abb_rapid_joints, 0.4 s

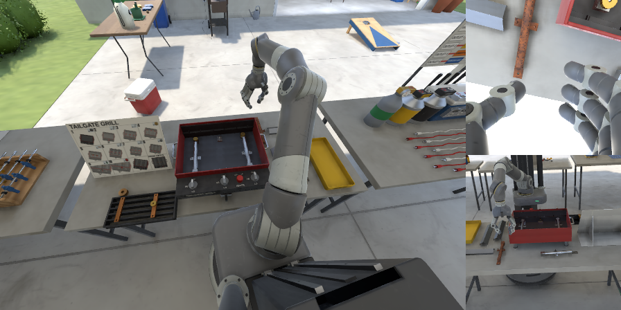R joints 32 51 34 56 -55 95 -126, 735 -185 207, 0 1 -100, -7 100 1, 44, tips 0 -35 176, 30 33 178, 0 33 178, -30 33 178. Torso joints 656. Base. Head -15 55. Camera 9 138 774, 55 -15 -82, -26 -97 0
MoveAbsJ [31.6,50.8,34.2,56.4,-54.6,95.5,-125.9], vmax, fine, tool0;
g_MoveTo 44.4;
Set_thumb [0.0,-34.7,175.7];
Set_index [30.3,33.0,178.0];
Set_middle [0.0,33.0,177.9];
Set_ring [-30.3,33.0,177.8];
Set_torso [655.9];
Set_base [0.0,0.0,0.0];
Set_head [-15.0,55.0];

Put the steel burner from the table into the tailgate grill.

MoveAbsJ [27.6,50.9,36.5,55.4,-56.4,98.5,-135.5], vmax, fine, tool0;
g_MoveTo 45.0;
Set_thumb [0.0,-35.1,175.8];
Set_index [30.3,32.9,177.9];
Set_middle [0.0,32.9,177.8];
Set_ring [-30.3,32.4,177.7];
Set_head [-15.2,55.0];
